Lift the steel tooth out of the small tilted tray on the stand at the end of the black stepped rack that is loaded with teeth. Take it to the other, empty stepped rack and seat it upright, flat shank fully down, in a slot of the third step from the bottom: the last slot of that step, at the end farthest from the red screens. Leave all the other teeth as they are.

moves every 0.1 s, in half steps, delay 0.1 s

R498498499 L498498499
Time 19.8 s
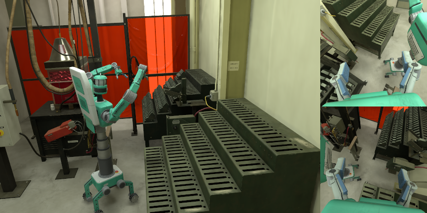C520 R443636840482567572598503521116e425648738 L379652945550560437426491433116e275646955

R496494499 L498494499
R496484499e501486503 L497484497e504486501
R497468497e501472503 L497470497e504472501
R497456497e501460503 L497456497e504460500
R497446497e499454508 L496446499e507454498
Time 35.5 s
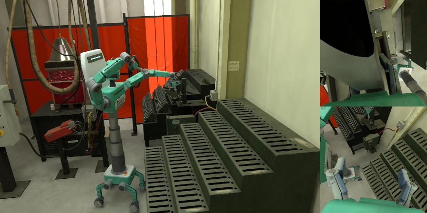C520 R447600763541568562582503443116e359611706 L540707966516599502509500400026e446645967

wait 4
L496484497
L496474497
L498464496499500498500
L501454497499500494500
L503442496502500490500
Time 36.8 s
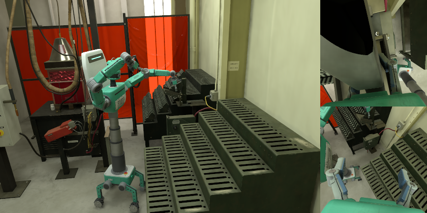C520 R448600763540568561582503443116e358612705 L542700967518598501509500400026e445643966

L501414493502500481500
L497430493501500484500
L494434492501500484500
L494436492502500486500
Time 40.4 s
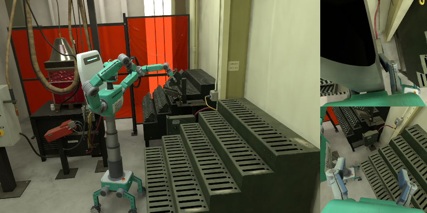C520 R446600733539568562583503445116e357612672 L538667939552585506512500401026e424632942

B504449506
B504446506
L485472491501500497500 B505443506
B505441506
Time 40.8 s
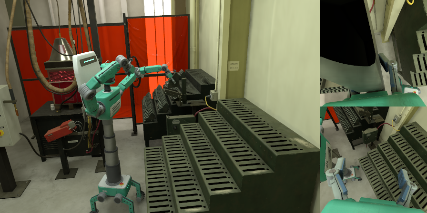C520 R445600712538568563584503446116e357612650 L534667920552585507513500401026e419632922

B506438507
B506435507
B506433507
B505431507
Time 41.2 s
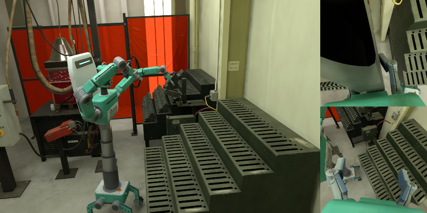C520 R445600688537568564585503448116e358612623 L529667897552585508515500401026e415632896

B506430507
B506428508
B507426508
B507425508
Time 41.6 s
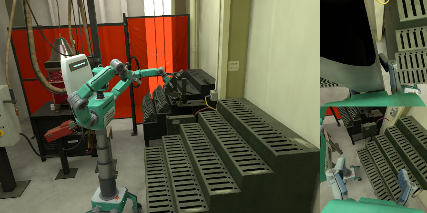C520 R444600660535568565586503450116e359612594 L524667871552585509517500402026e410632868

B507423508
B506422509
B507421509
B507421508
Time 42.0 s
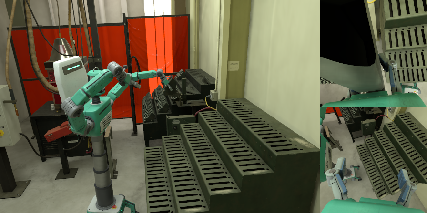C520 R445600630534568565588503452116e361612562 L519667843552585510520500402026e405632837

B507420508
B507420509
B507420509
B507420509
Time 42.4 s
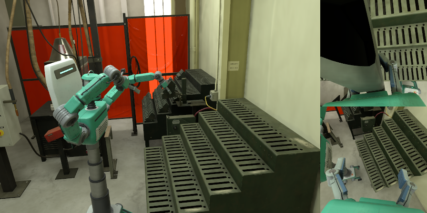C520 R446600603532568566589503454116e363612538 L516667818551585512522500402026e402632814

B507420508
B507420508
B507420508
B507422509
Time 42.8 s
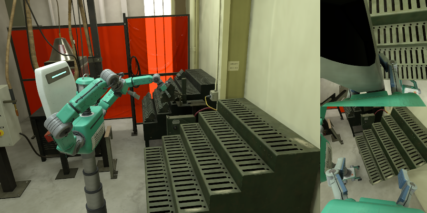C520 R448600568530568567590503456116e368612497 L512667785551585513525500403026e398632774

B507423509
B507424508
B506425508
B506427508
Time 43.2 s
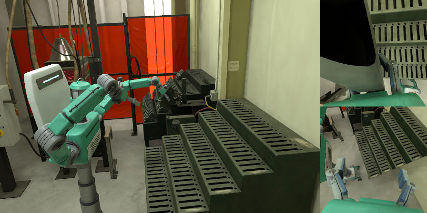C520 R450600542529568568591503458116e371612473 L510667760551585514527500404026e396632751

B506428508
B507429507
B506431507
B506434507
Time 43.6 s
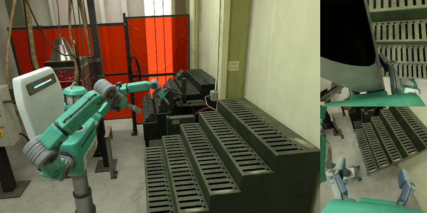C520 R453600515527568568592503460116e376612444 L508667734551585515529500404026e395632722

B505436507
B505439507
B505441507
B505444506
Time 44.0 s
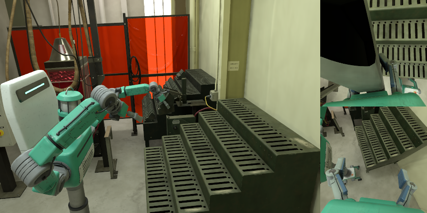C520 R456600488526568569593503462116e381612412 L506667708550585516531500405026e393632690

B505447505
B504450505
B504453505
B504456505
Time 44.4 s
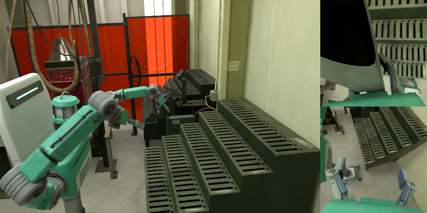C520 R460600469525568569593503464116e385612392 L506667690550585517532500405026e393633670

B504459505
B503462504
B502466503
B502470503
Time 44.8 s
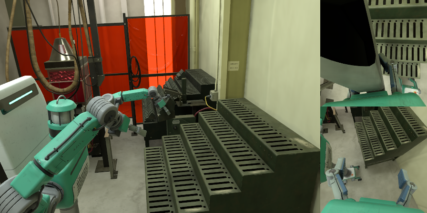C520 R462600454524568570594503465116e389611376 L506667676550585518533500406026e393633654

B502474503
B502477503
B502480502
B502484502
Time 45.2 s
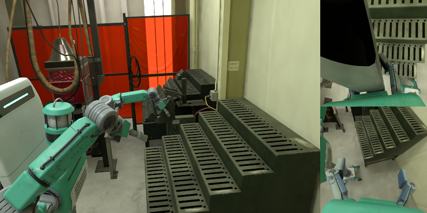C520 R463600445523568570594503466116e391611367 L505667667550585518534500406026e393633645

B501488501
B500492501
hold
B503497495
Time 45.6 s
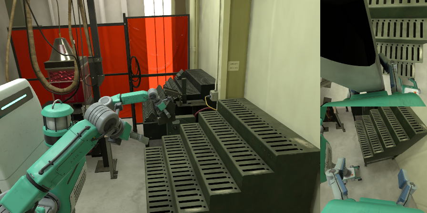C520 R464600442523568570594503466116e392611363 L505667664549585518534500406026e393633641

B510493481
B518486464
B526479448
B531474437
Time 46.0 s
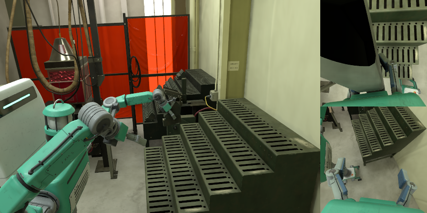C520 R464599432530568567590502457116e386612355 L526668649551585512526498403026e413633633

B533471432
B532472434
B529477442
B522484456
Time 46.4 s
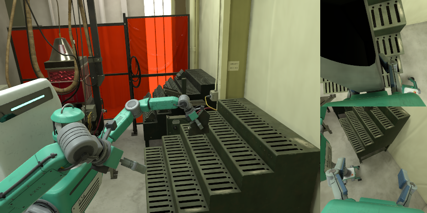C520 R465601394541567562581504442116e372613340 L565667597552585505507501400026e450631608

B513492473
hold
hold
hold
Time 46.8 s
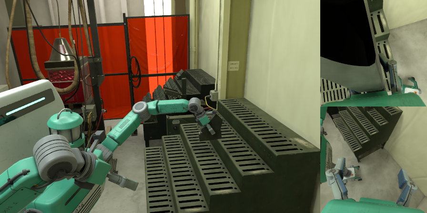C520 R462600389544567559578503438116e369611340 L572666586553585502503501400026e459633603

hold
hold
hold
hold
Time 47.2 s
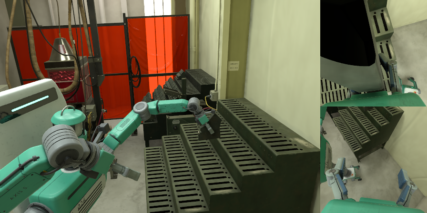C520 R464599394544568558578503438116e370611340 L573668592552585501503499400026e459633604

hold
hold
hold
R492496502 L488480502 B500500500 E501501
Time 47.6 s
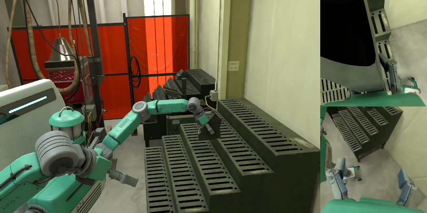C520 R462600390544567559578503438116e369612338 L572666587553585502503500400026e459632602

E516509
L488478495 E544525
E578544
E608561
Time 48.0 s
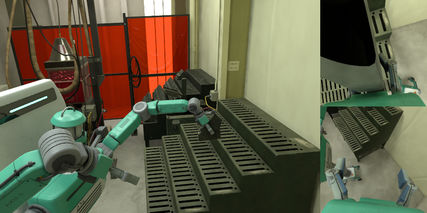C520 R463600391544568559578503438116e369612339 L573668589553585501503500400026e459633602

E625571
E624571
E606560
E572541
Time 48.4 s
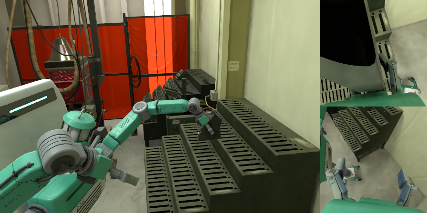C520 R463600390544568559578503438116e369612338 L572667588553585502503500400026e459632602

hold
hold
hold
hold
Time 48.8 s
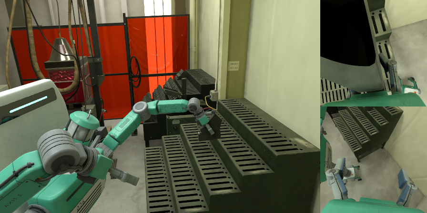C520 R463600391544568559578503438116e369612338 L572667588553585502503500400026e459632602

hold
hold
L490484491
L492496490
L495506488
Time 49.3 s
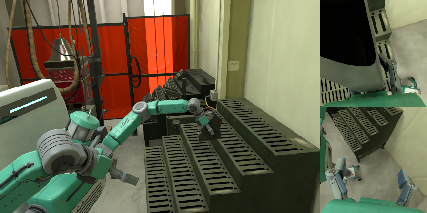C520 R463600391544568559578503438116e369612338 L573669588553585501503500400026e459633602

L495504488
L495504486501498498500
L495502486
L493502486
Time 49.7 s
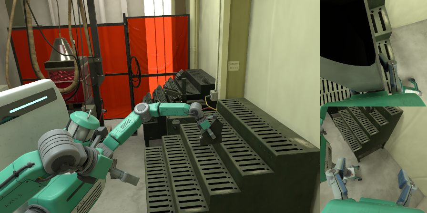C520 R463600391544568559578503438116e369612339 L575675586553585502504500400026e461634602

L495502488
L495504488
L495504488501498498500
L495504486
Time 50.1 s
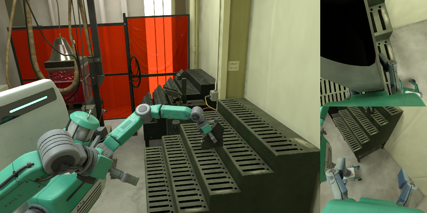C520 R463600391544568559578503438116e369612339 L577683585553585502504500400026e463637601

L495502486
L495502486
L495502488
L495502488
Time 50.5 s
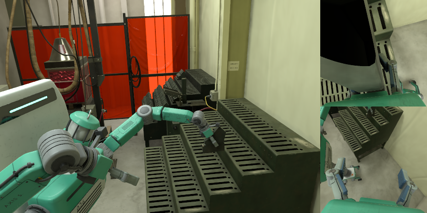C520 R463600391544568559578503438116e369612338 L579689583553585503505500400026e465638600

L495502488501498498500
L495502488
L495502486
L495502488
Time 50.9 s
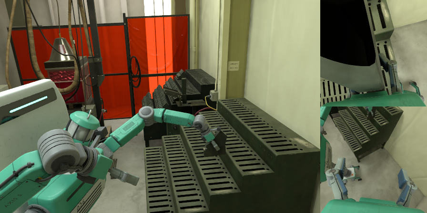C520 R463600391544568559578503438116e369612338 L581694582553585503505500400026e467640599

L495502488
L495504488501498498500
L495502488
L495502488
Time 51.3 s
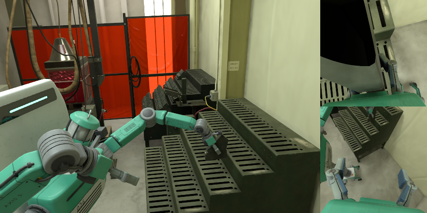C520 R463600391544568559578503438116e369612338 L583701581553585504506500400026e469642597

L497502489
L497504489
L497502489
L495502488501498498500
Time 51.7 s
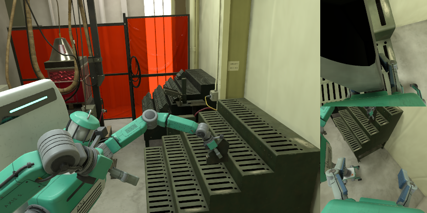C520 R463600391544568559578503438116e369612339 L585708579553585504506500400026e472645595

L495502488
L495502488
L495502488
L495502486
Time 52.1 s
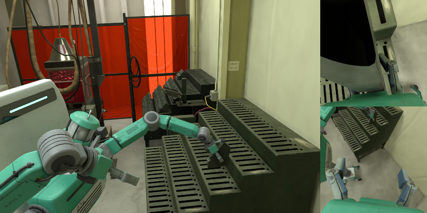C520 R463600391544568559578503438116e369612339 L587713578553585504507500400026e474647593

L495502488499498498500
L495502488
L495502488
L491504487
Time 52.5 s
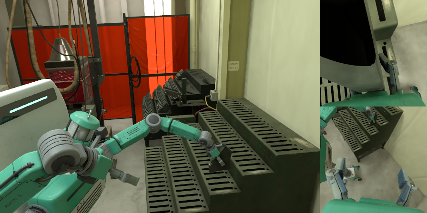C520 R463600391544568559578503438116e369612339 L588720577553585504508499400026e477649591

L491502487
L489502487
L489502487
L487502486
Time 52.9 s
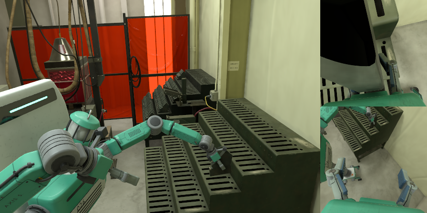C520 R463600391544568559578503438116e369612339 L589727575553585504508500400026e479653589

L489502489
L489500489
L489498489
L488488491
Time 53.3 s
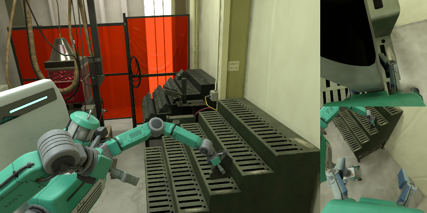C520 R463600391544568559578503438116e369612339 L589733573553585504508499400026e481655587

hold
hold
hold
L488472482501498496500
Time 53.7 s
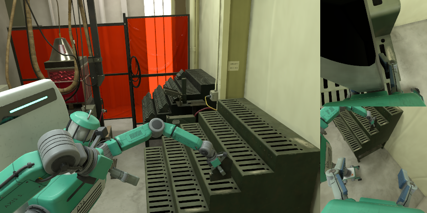C520 R463600391544568559578503438116e369612339 L589734573553585504508500400026e481656587

L489474470
L492478461
L492482461
L490488466
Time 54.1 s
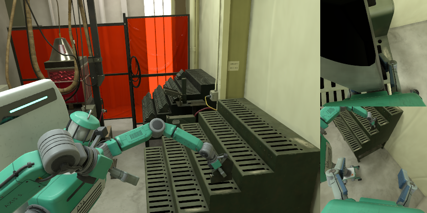C520 R463600390544568559578503438116e369612339 L590736567553584505509500400026e482655584

L490488475
L489488487
L488486493501500498500
L486488496
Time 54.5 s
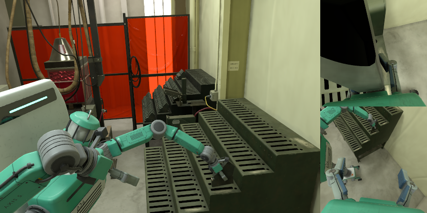C520 R463600390544568559578503438116e369612339 L590739564553584505509500400026e484657581

L488488497
L489486495
L489486495
L487488494
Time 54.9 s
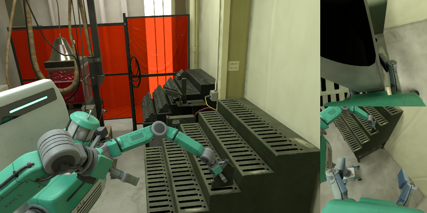C520 R463600391544568559578503438116e369612339 L590742564553584505509500400026e484658581

L486490496
L485490496
L485492496
L487496494499500502500
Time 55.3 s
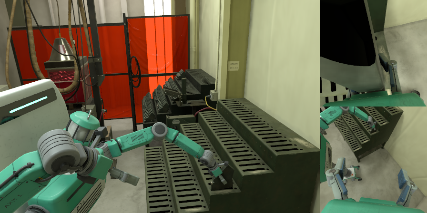C520 R463600391544568559578503438116e369612339 L590746565553584505509500400026e485660581

L493498496500500506500
L497498495500500508500
L495498495500500508500
L493496496
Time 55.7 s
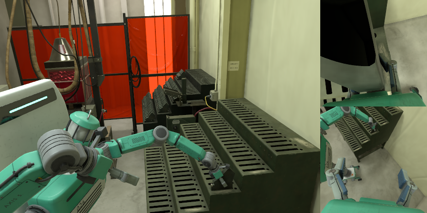C520 R463600390544568559578503438116e369612339 L590752564547588504509500400026e487667577

L490490497500500500500
L490484497
L488484497
hold
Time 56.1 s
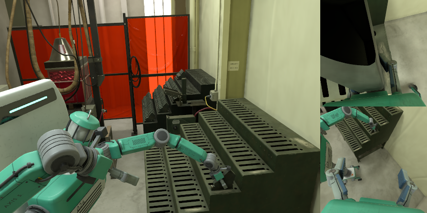C520 R463600390544568559578503438116e369612339 L591754564546589504508500400026e488669576

hold
L490484497501500498500
hold
hold
L494500498501500498538
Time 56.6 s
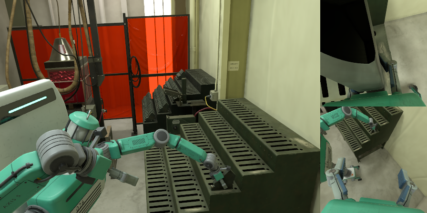C520 R462600390544568559578503438116e369612339 L591754564546589504509500400026e488670576

hold
L492500498
hold
hold
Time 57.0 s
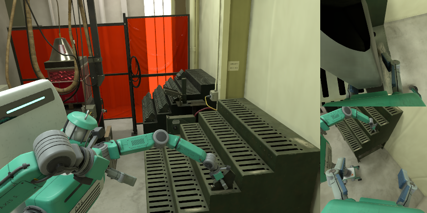C520 R461600390544567559578503438116e369611339 L591754564547588504508500400065e488671575

hold
L494494500
L484476498
L474456497
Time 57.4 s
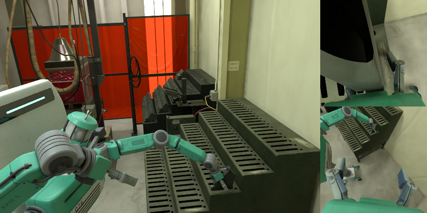C520 R462600390544568559578503438116e370611339 L590754564547588504508500400065e488670576

L464438496
L455430496e478432527
L452426493499500502500e474432526
L448428494501500504500e474444528
